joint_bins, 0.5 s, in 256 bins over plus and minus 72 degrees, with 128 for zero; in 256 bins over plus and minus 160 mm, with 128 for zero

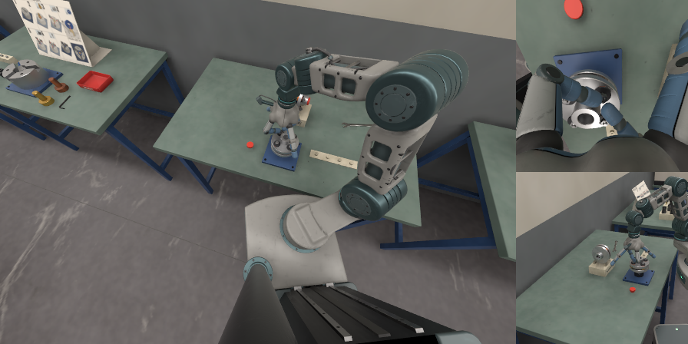R joints 70 -100 16 107 0 58 103, 433 26 106, 0 0 -100, 28 -96 0, 6, tips 0 -13 129, 124 0 138, 0 12 127, -124 0 138. Torso joints 585. Base. Camera 0 158 684, 42 -4 -91, -9 -100 0

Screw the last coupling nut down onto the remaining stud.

132 125 133 127 128 124 102 11 128 128 128 128 128 128 128 129 128 128 128 128 128 128 128 128
